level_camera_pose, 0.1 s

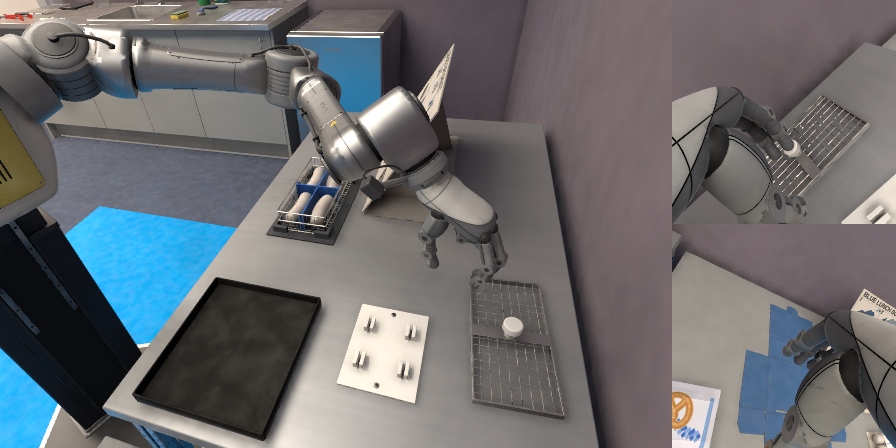R -369 325 43, 0 100 0, 79 0 -62, 104, tips 9 -10 133, 25 112 135, 7 113 135, -11 113 131. L 146 440 419, -1 100 1, -88 -1 47, 48, tips 13 -19 134, 26 -83 135, 7 -83 136, -11 -44 71. Base. Camera 583, -4 63 77, 100 7 0
R408581261500600500579500438104t500500500i500500500m500500500r500500500 L537610355499600501412499547048t500500500i500500500m500500500r500500500 B500500500

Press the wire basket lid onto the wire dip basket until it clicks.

L544612353500600500411500546048m500499500
